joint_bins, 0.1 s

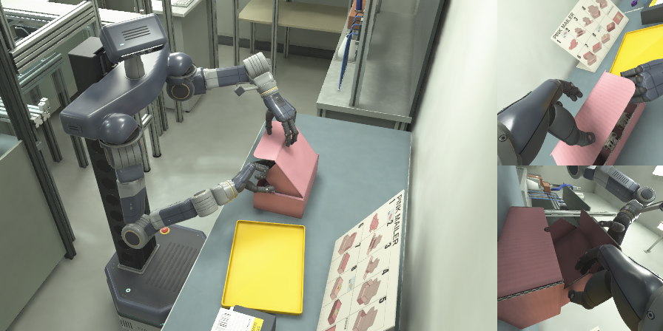R joints 47 16 -44 113 82 -49 -99, 520 -79 975, 89 36 -29, -11 78 62, 39, tips 15 17 124, 24 72 125, 6 70 125, -10 40 67, -22 40 56. L joints 23 97 -57 91 73 -90 35, 513 21 1072, 5 -3 -100, -87 48 -6, 74, tips 14 -2 124, 23 -91 125, 6 -92 125, -10 -40 66, -21 -39 60. Torso joints 466. Base. Camera 785 -1152 1954, -23 73 -64, 95 31 0

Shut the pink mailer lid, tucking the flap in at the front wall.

128 128 128 128 128 128 128 87 128 128 128 128 128 128 128 128 128 128 128 128 128 128 128 128 128 128 128 128 128 128 199 128 128 128 128 128 128 128 128 128 128 128 128 128 128 128 128 128 128 128
